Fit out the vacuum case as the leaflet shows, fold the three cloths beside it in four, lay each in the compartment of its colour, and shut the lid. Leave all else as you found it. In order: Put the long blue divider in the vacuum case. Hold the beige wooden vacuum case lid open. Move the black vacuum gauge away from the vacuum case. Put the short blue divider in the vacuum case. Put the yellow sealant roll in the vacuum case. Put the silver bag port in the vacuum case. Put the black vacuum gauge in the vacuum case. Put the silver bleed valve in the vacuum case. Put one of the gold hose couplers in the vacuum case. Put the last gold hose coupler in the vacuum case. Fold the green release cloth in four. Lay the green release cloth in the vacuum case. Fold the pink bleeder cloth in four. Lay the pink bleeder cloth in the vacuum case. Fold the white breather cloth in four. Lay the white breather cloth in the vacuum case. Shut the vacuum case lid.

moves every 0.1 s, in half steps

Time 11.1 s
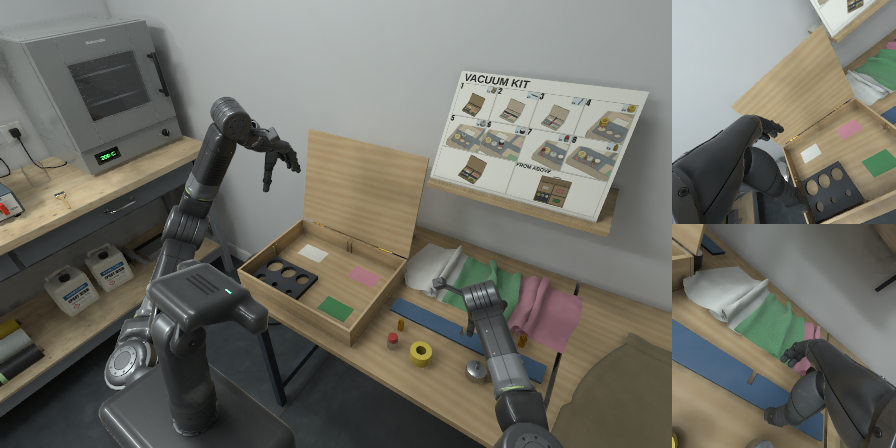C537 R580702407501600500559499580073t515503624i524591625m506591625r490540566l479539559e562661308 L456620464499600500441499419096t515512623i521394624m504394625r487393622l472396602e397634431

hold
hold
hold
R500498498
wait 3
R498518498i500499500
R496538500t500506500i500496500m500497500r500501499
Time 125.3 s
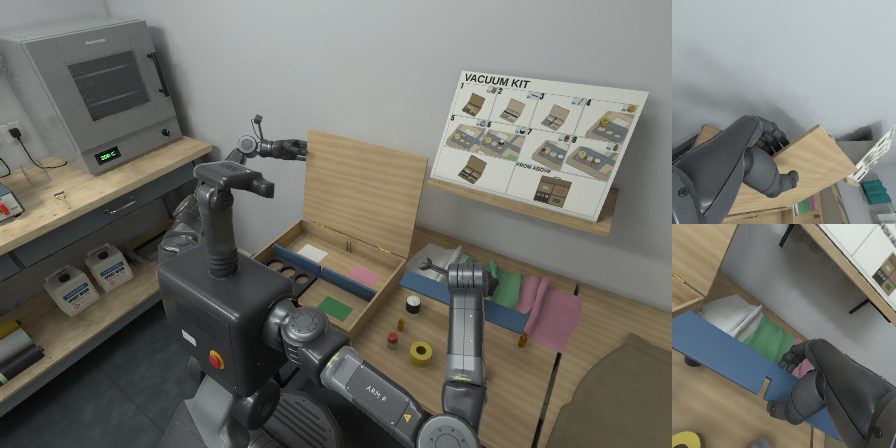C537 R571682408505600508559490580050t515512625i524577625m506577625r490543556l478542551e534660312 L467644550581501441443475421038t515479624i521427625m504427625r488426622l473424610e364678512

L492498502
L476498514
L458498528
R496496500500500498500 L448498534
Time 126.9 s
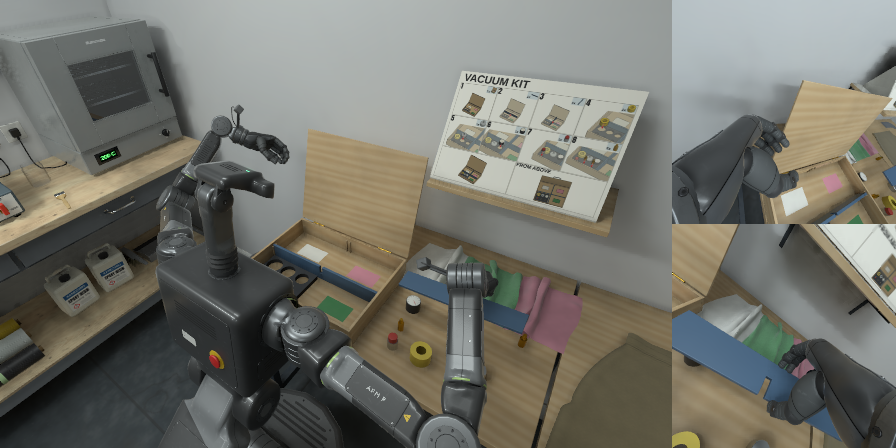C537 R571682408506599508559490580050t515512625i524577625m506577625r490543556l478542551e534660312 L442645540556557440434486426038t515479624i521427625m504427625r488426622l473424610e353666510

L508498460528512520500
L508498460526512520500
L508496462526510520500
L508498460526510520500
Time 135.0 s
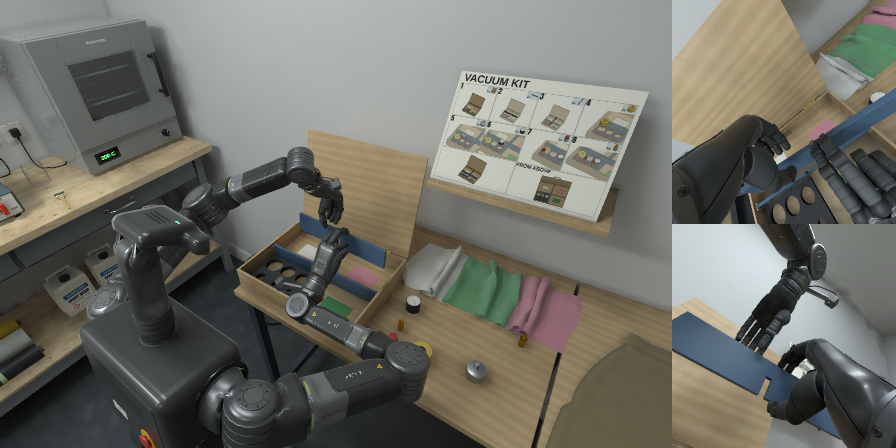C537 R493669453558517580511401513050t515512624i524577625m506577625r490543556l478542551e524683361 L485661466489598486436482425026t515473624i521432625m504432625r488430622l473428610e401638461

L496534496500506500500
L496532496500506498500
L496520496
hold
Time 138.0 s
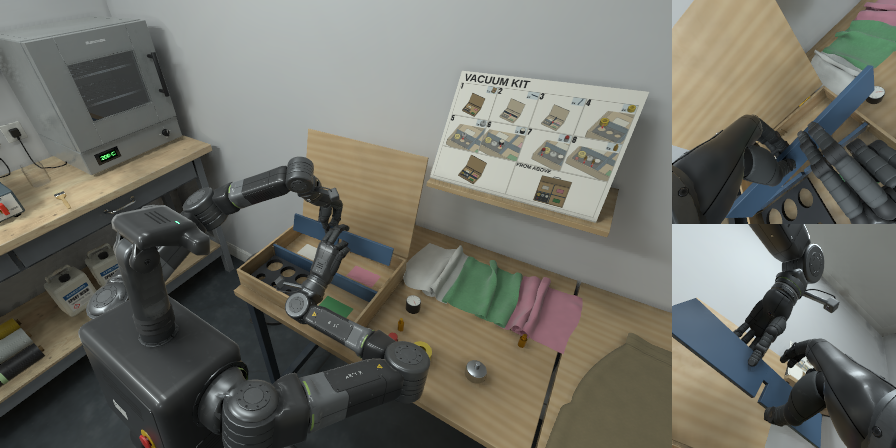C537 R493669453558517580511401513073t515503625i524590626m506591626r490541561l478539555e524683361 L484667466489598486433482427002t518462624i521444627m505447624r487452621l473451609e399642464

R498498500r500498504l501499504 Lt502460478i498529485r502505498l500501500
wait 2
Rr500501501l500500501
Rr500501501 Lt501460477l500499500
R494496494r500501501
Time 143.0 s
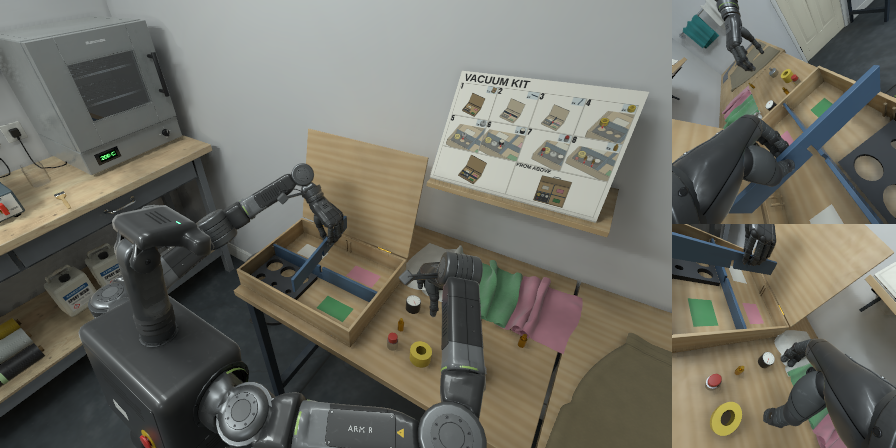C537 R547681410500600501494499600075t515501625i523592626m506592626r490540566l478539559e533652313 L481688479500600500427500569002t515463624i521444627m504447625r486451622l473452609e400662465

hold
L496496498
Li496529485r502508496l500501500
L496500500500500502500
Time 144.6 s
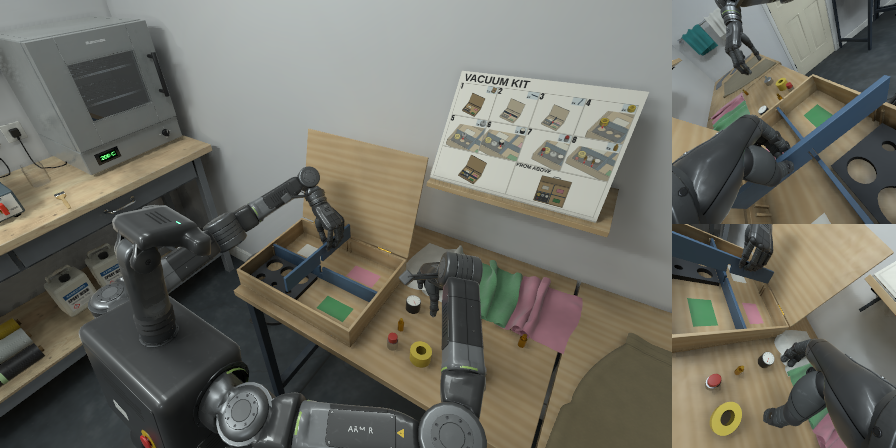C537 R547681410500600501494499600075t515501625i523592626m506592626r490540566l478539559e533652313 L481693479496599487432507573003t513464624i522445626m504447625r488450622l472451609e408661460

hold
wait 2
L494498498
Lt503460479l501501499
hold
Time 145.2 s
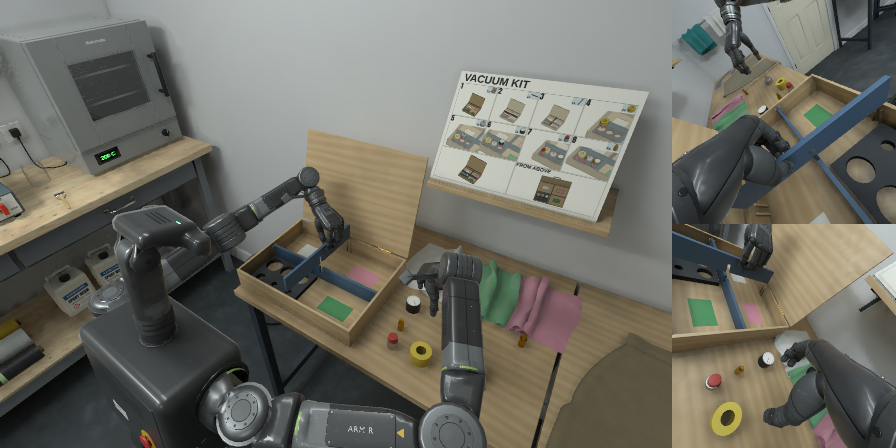C537 R547681410500600501494499600075t515501625i523592626m506592626r490540566l478539559e533652313 L480694479496599487432507573003t513464624i522445626m504447625r488450622l473451609e408661461

hold
L496498496
L496500496502498500500
L494500496502496500500
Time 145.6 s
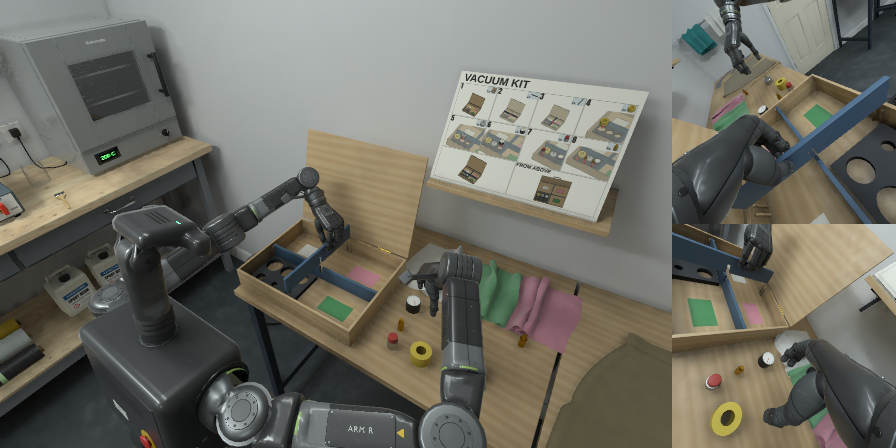C537 R547681410500600501494499600075t515501625i523592626m506592626r490540566l478539559e533652313 L480694479496599487431507572003t513464624i522445626m504447625r488450622l473451609e407662461

L494500496502496500500t504460479i496529485
L496500496502496500500
L496500496
L496500496502498498500
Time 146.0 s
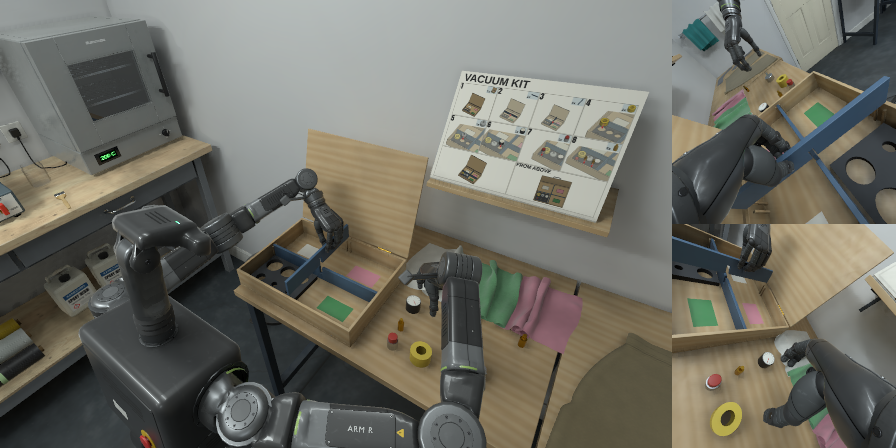C537 R547681410500600501494499600075t515501625i523592626m506592626r490540566l478539559e533652313 L480694479496599489429505570003t514464624i522445627m504447625r488450622l473451608e404664463

L496500496504498498500
L494498498502498500500
hold
hold
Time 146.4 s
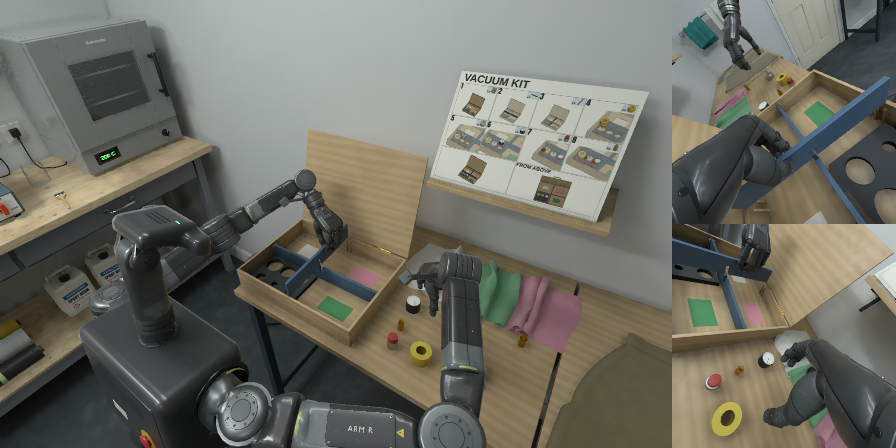C537 R547681410500600501494499600075t515501625i523592626m506592626r490540566l478539559e533652313 L480695478497599490428505570003t514464624i522445627m504447625r488450622l473451608e403665464

L498498498t505460478i496529484m501504498l500501500
hold
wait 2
L498496500
L500498502
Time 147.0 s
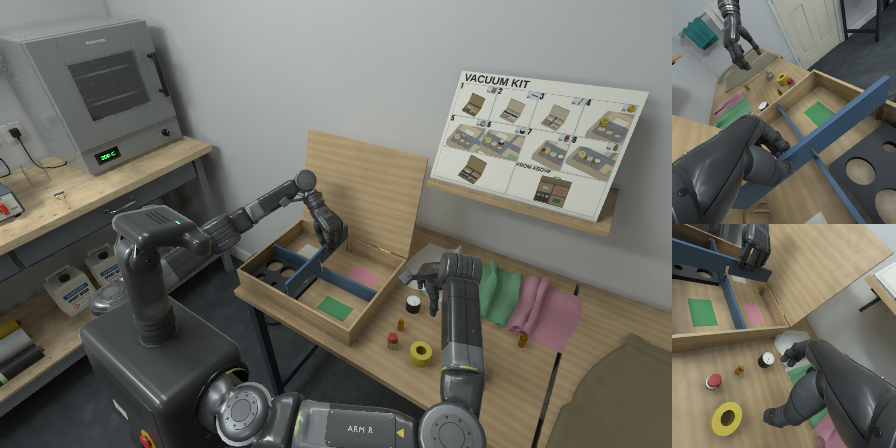C537 R547681410500600501494499600075t515501625i523592626m506592626r490540566l478539559e533652313 L480695478497599490429505570003t514464624i522445626m504447625r488450622l473451609e403665464

L500500502
L498502500
L496504500
L496504500
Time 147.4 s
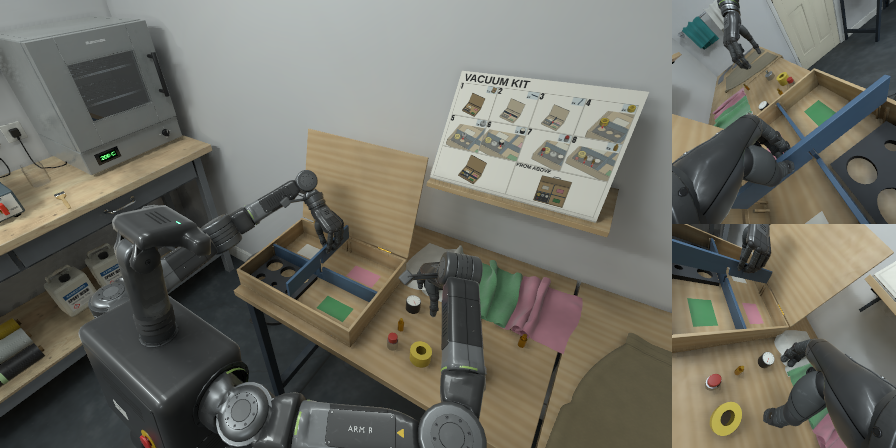C537 R547681410500600501494499600075t515501625i523592626m506592626r490540566l478539559e533652313 L480696479497599490429505570003t514464624i522445626m504447625r488450622l473451609e404665463

L496504498t506460478
L496504498
L496506498
L496506500
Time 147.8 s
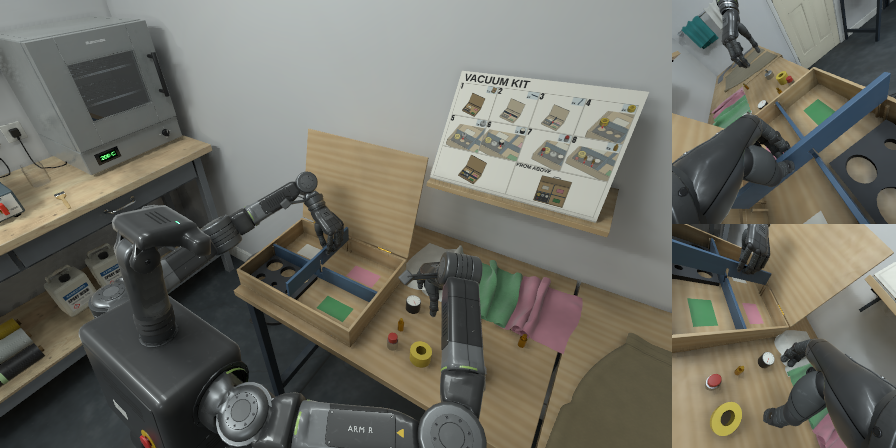C537 R547681410500600501494499600075t515501625i523592626m506592626r490540566l478539559e533652313 L480697479497599490429505570003t515464624i522445626m504447625r488450622l472451609e403666463

L498504498
L498504498
L496504498500500500500e502496500
L496506500e500496500
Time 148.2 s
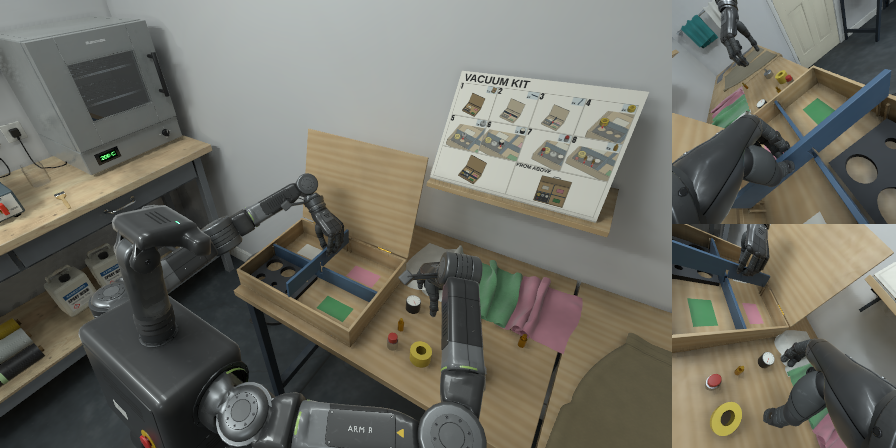C537 R547681410500600501494499600075t515501625i523592626m506592626r490540566l478539559e533652313 L480699479496599490429505570003t515464624i522446626m504447625r488450622l472451609e403666463

L496506500
L496498498
hold
L498498500t506460479r501508495l502501499
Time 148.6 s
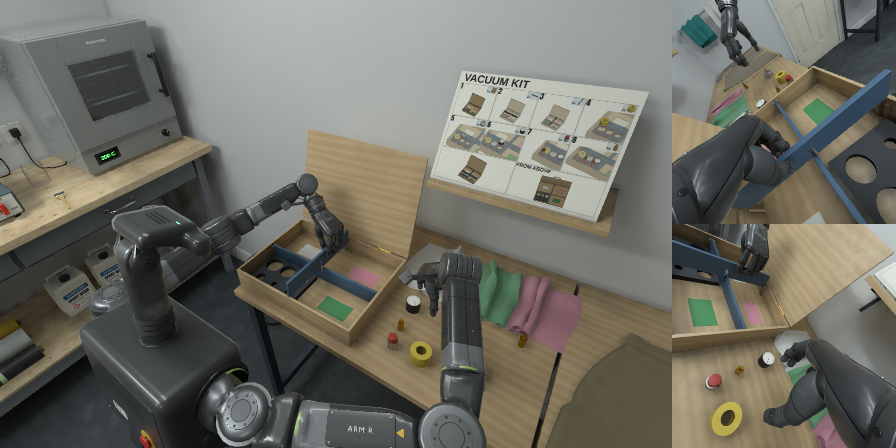C537 R547681410500600501494499600075t515501625i523592626m506592626r490540566l478539559e533652313 L480699479496599490428505570003t515464624i522446626m504447625r488450622l472451609e403666464

hold
hold
hold
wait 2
L498496502
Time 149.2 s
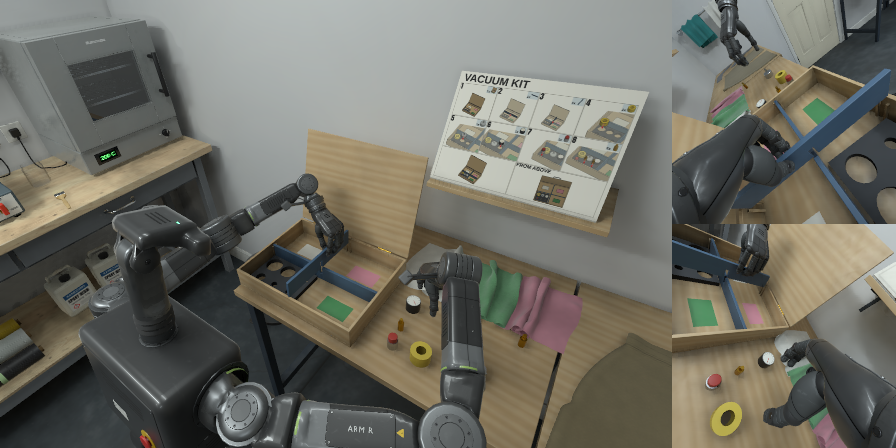C537 R547681410500600501494499600075t515501625i523592626m506592626r490540566l478539559e533652313 L480699479496599490429505570003t515464625i522446626m504447625r487450621l474451608e403666464

L498494502
L498494502
L498494504
L498494504t506460479i496529484m500504499r502507496l499500500
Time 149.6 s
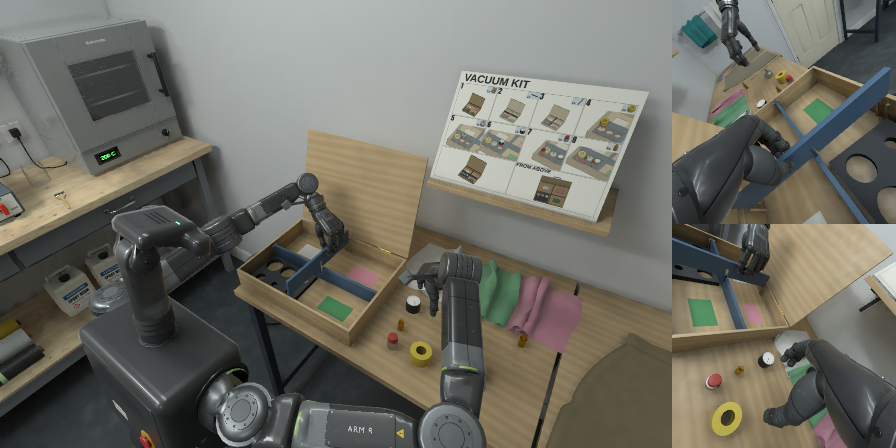C537 R547681410500600501494499600075t515501625i523592626m506592626r490540566l478539559e533652313 L480698479496599489429505570003t515464625i522446626m504447625r487450621l474451608e404665463

hold
hold
L498496500m500504498r501506497l500501500
L498494498
L496492498
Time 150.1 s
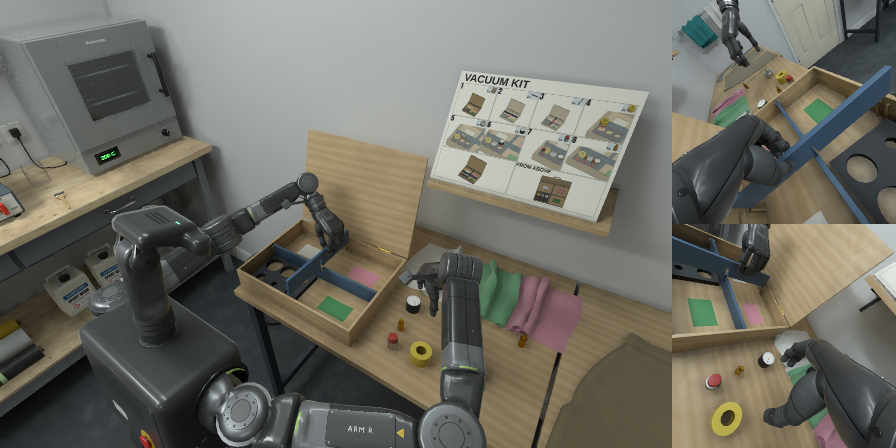C537 R547681410500600501494499600075t515501625i523592626m506592626r490540566l478539559e533652313 L481698479496599490429505570003t516464625i522446626m504447626r489450621l473451608e404665463

L496490498502500498500
L494490498504500496500
L496492498504500496500
L496492498504500498500
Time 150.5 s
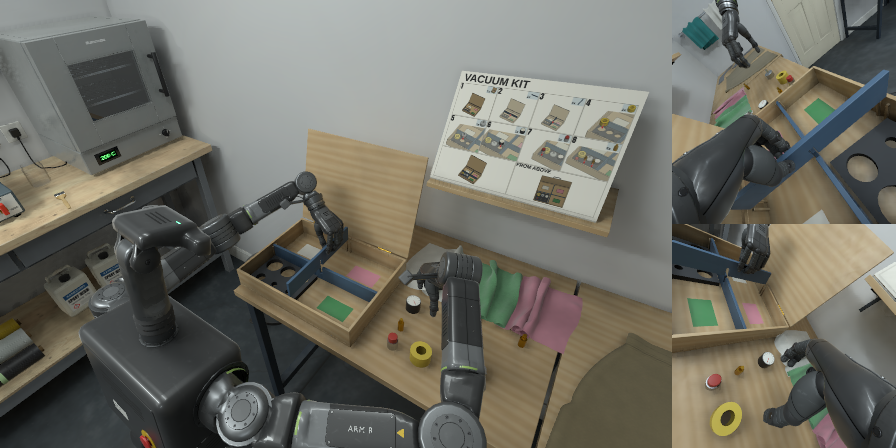C537 R547681410500600501494499600075t515501625i523592626m506592626r490540566l478539559e533652313 L480697479498600492429505570003t516464625i522446626m504447625r489450621l473452609e402665464

L496492498504500498500
L496492498
Li496530483r500505497l502501500
hold
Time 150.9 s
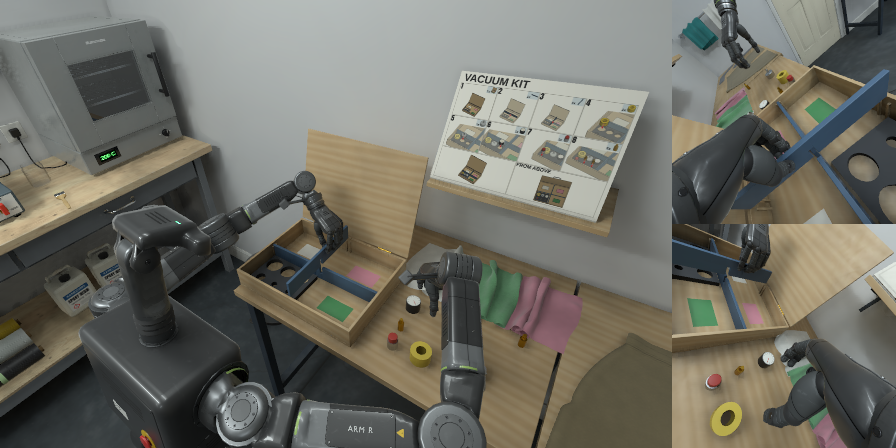C537 R547681410500600501494499600075t515501625i523592626m506592626r490540566l478539559e533652313 L480696479499600493429504570003t516464625i522446626m504447625r488450621l473452609e401665465

hold
L496498498
L496500498
L496502500
L498504500
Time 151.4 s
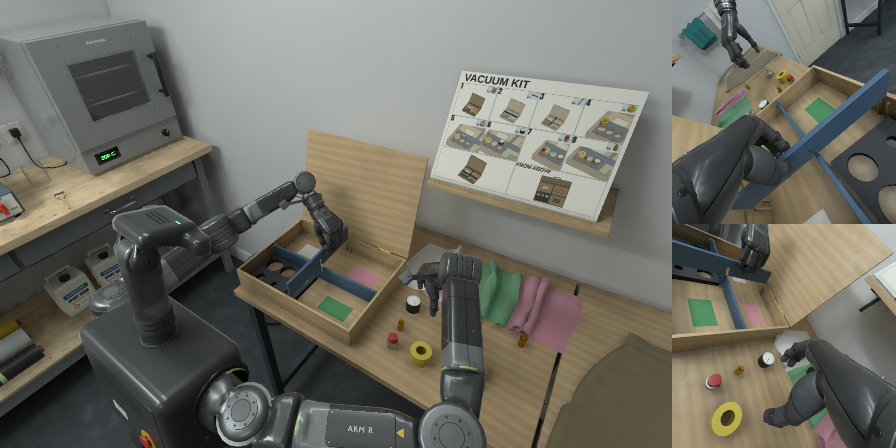C537 R547681410500600501494499600075t515501625i523592626m506592626r490540566l478539559e533652313 L480696479499600493429504570003t516464625i522446626m504447625r488450621l474452609e401665465

L498504498r501504498l499501499
L498506498
L496506500
L496504500
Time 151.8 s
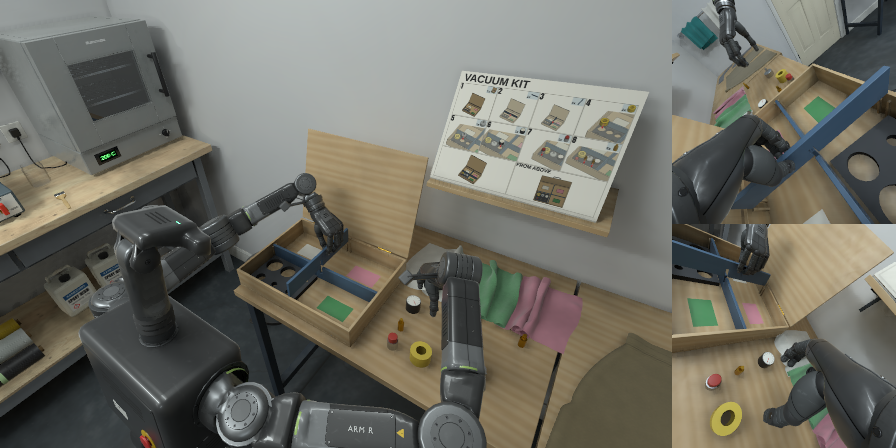C537 R547681410500600501494499600075t515501625i523592626m506592626r490540566l478539559e533652313 L480698479499600493429504570003t516464625i522446626m504447625r488450621l472452608e401666465

L496504498
L496504498
L496498498
Lr500504498l502501500
hold
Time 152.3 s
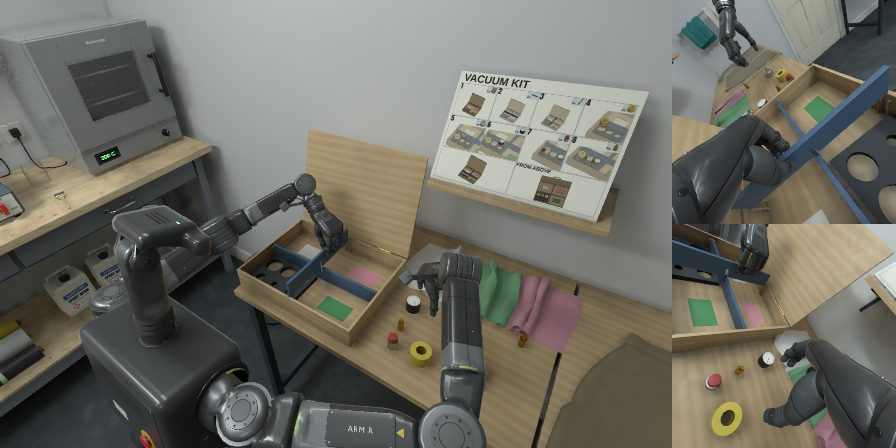C537 R547681410500600501494499600075t515501625i523592626m506592626r490540566l478539559e533652313 L480698479499600493429504570003t516464625i522446626m504447625r488450621l473452609e401667465

L498498500
hold
hold
L498494500
L498492498
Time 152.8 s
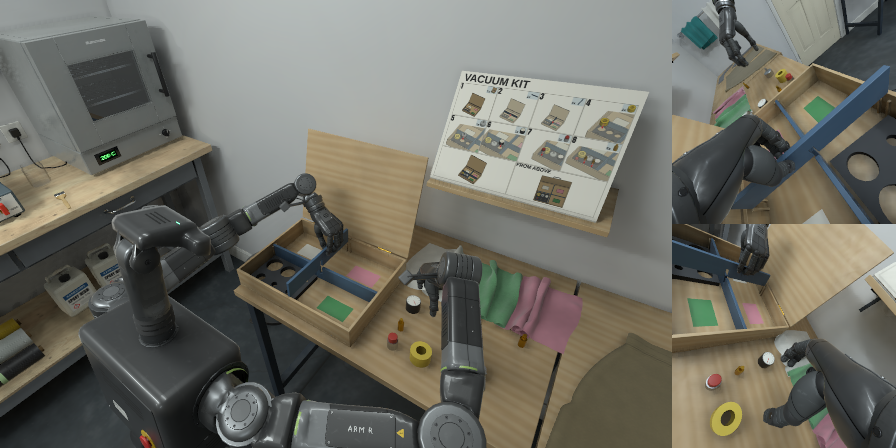C537 R547681410500600501494499600075t515501625i523592626m506592626r490540566l478539559e533652313 L480698479499600493429504570003t516464625i522446626m504447625r487450621l473452609e401666465

L496490498
L496490498
L498490500500502500500
L500492500500504500500
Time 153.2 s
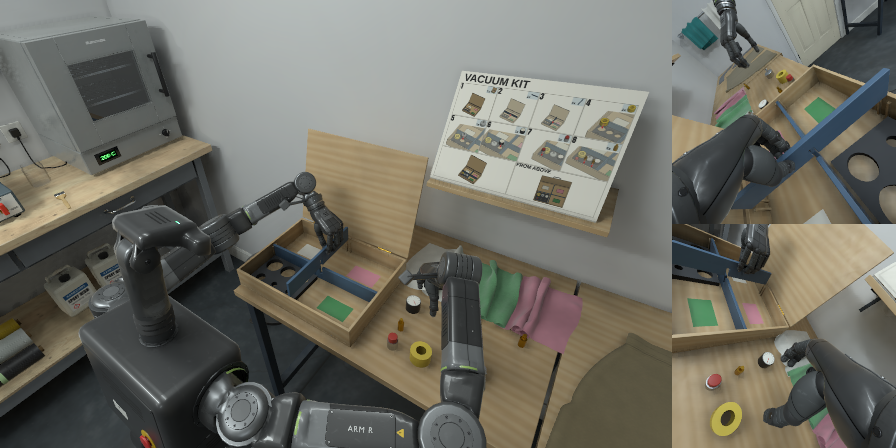C537 R547681410500600501494499600075t515501625i523592626m506592626r490540566l478539559e533652313 L480696479499600493429504570003t516464625i522446626m504447625r487450621l473452609e402666465

L500494502
L500494502500502498500
hold
hold
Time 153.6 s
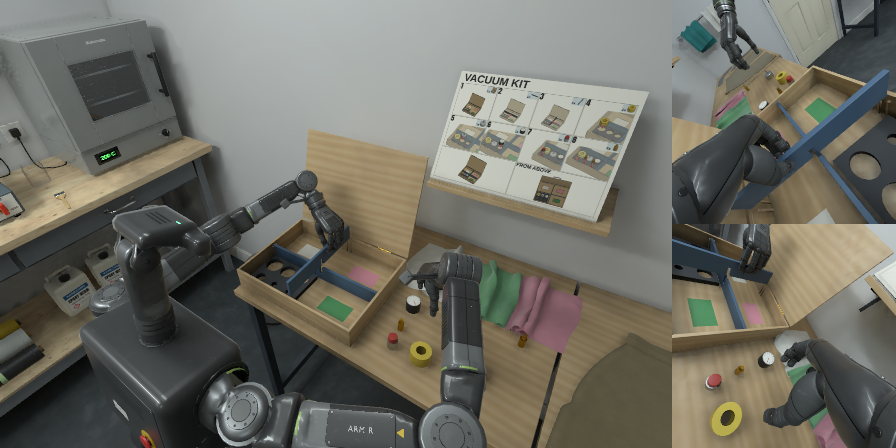C537 R547681410500600501494499600075t515501625i523592626m506592626r490540566l478539559e533652313 L481696479499600493430504572003t516464625i522446626m504447625r487450621l474452609e403664464

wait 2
L496500498r501503499l499501499
hold
L496502498
L496502498
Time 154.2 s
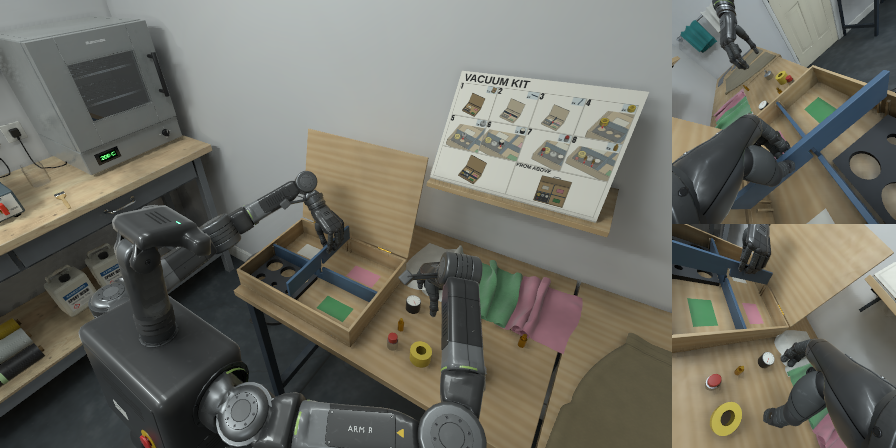C537 R547681410500600501494499600075t515501625i523592626m506592626r490540566l478539559e533652313 L481696479499600493430504571003t516464625i522446626m504447625r488450621l473452608e403665464

L496504498
L498504498
L498504498
L496504498
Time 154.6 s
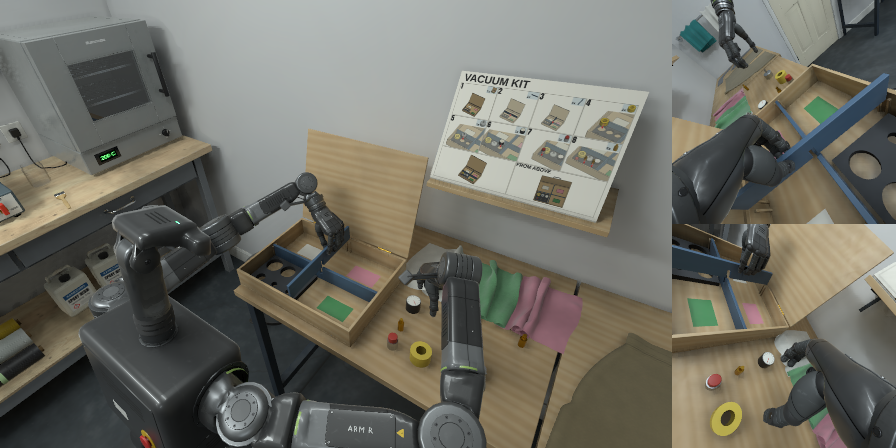C537 R547681410500600501494499600075t515501625i523592626m506592626r490540566l478539559e533652313 L481698479499600493430504571003t516464625i522446626m504447625r488450621l473452608e403666464

L496506498
L496508498
L496498498
Lt505460479i496531483m500504498r500502499l502501500
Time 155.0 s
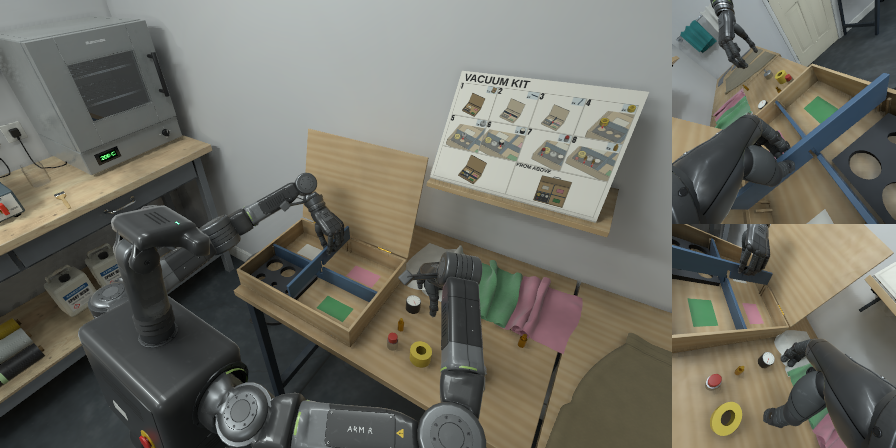C537 R547681410500600501494499600075t515501625i523592626m506592626r490540566l478539559e533652313 L481698479499600493430504571003t516464625i522446626m504447625r488450621l472452608e402666464

hold
hold
hold
L498498500
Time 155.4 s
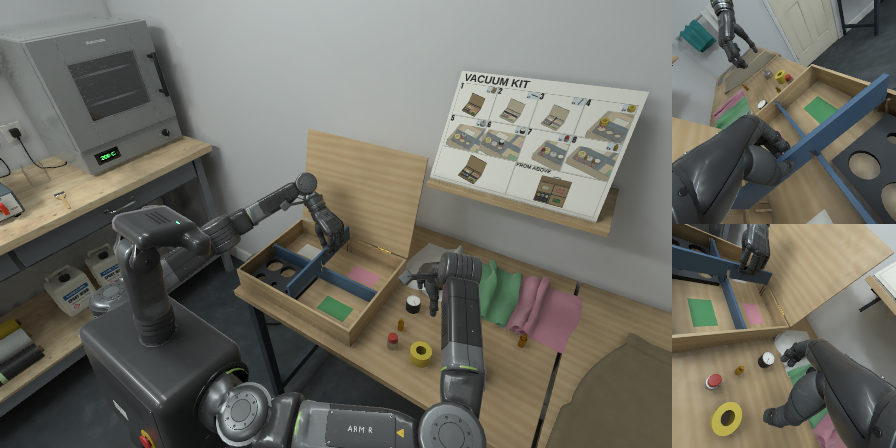C537 R547681410500600501494499600075t515501625i523592626m506592626r490540566l478539559e533652313 L481698479499600493430504571003t515464625i522445626m503447625r487450621l473452609e402666464

hold
L496498498
hold
L494496498
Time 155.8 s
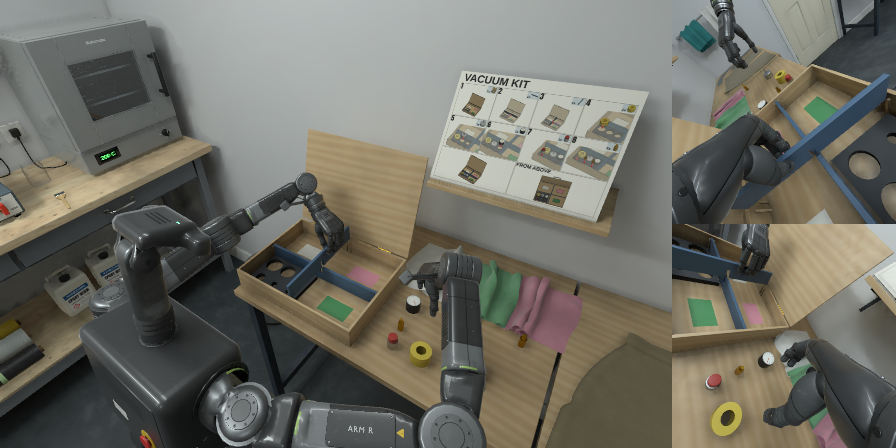C537 R547681410500600501494499600075t515501625i523592626m506592626r490540566l478539559e533652313 L481698479499600493430504572003t515464625i522445626m503447625r487450621l473452609e402666464

hold
L496496496
L496496496
Lt505461479i496531482l500501499
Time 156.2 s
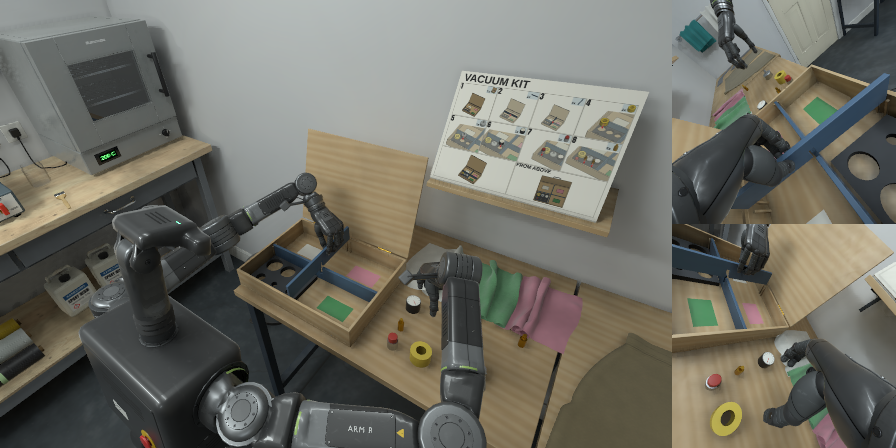C537 R547681410500600501494499600075t515501625i523592626m506592626r490540566l478539559e533652313 L481697479499600493430504571003t515464625i522445626m503447625r487450621l473452609e402666464

hold
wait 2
L498500500500500502500
L498502500498500502500
L498502500498500502500
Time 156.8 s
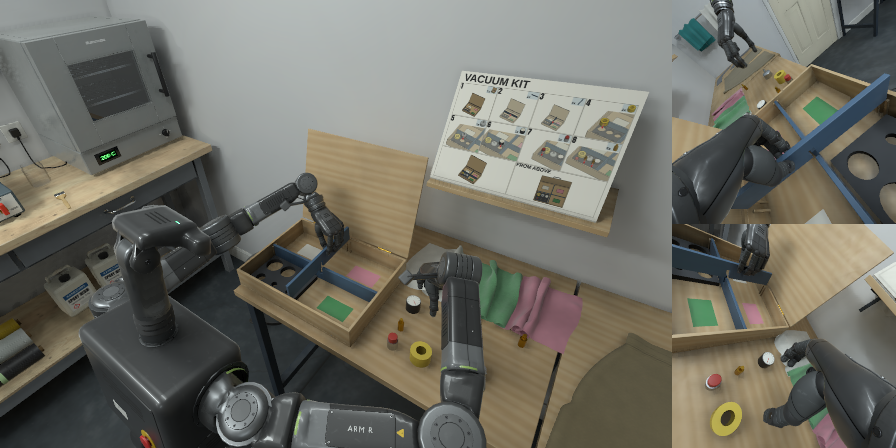C537 R547681410500600501494499600075t515501625i523592626m506592626r490540566l478539559e533652313 L481698479498600493430504571003t515464625i522446626m503447625r487450621l473452608e403666464

L498502500498500502500
L498500500498500502500
L498502500498500502500
L498502500498500502500
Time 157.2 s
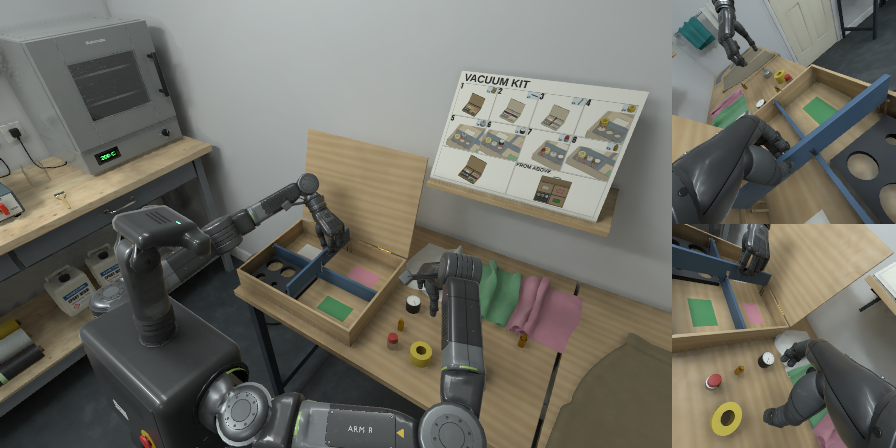C537 R547681410500600501494499600075t515501625i523592626m506592626r490540566l478539559e533652313 L481699479497600491430504571003t515464625i522446626m503447625r487450621l473452608e404665463

L496502498
L496502498500500502500
L496504500
L496504498
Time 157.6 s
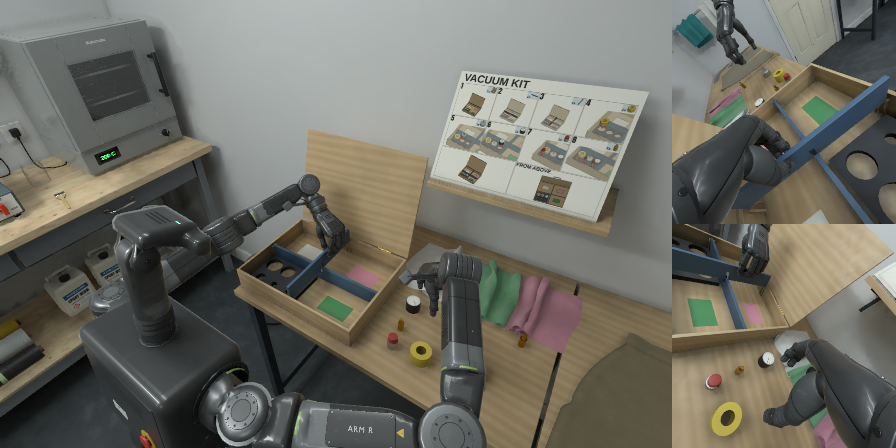C537 R547681410500600501494499600075t515501625i523592626m506592626r490540566l478539559e533652313 L481700479495599491430503571003t515464625i522446626m503447625r487450621l473452608e405665462

L496506498
L496506500
L496506500
L496506500r501502500
